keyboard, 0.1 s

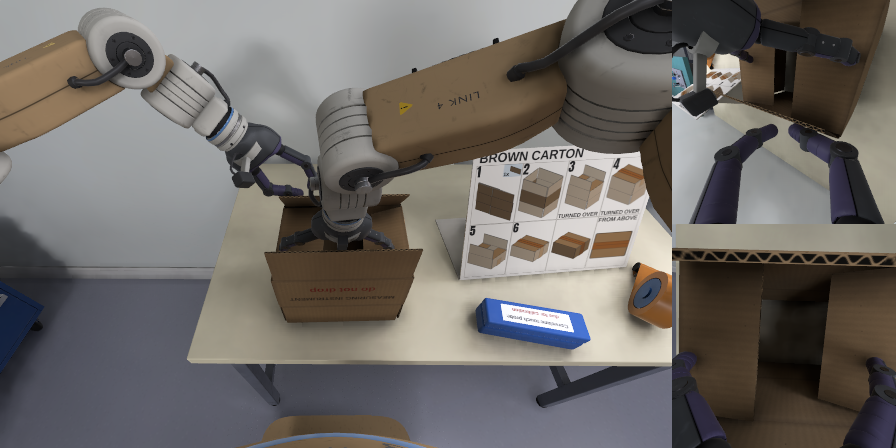R 4 461 324, -5 96 26, 100 4 3, 126, tips 0 -99 128, 0 97 132. L -60 375 398, 61 79 8, -79 61 -8, 12, tips 0 13 145, 0 -15 147. Base. Head 0 50. Camera 637, 0 77 64, 100 0 0

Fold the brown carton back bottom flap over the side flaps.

L> d1 f8 s6 z4
